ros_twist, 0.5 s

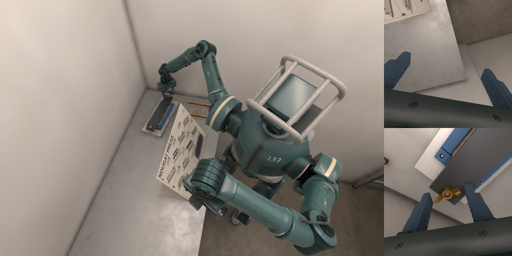R -27 -687 84, -1 0 -100, 96 -26 -1, 51. L 415 -28 455, 0 0 -100, 0 100 0, 110. Base. Camera 549 47 1073, -41 -37 -83, -67 74 0

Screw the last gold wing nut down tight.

right_twist: {linear: {x: 0.000, y: 0.000, z: 0.000}, angular: {x: 0.01, y: -0.01, z: 0.35}}
right_gripper: {position: 0.051}
left_twist: {linear: {x: 0.000, y: 0.000, z: 0.000}, angular: {x: 0.00, y: 0.00, z: 0.00}}
left_gripper: {position: 0.110}
cmd_vel: {linear: {x: 0.000, y: 0.000}, angular: {z: 0.000}}
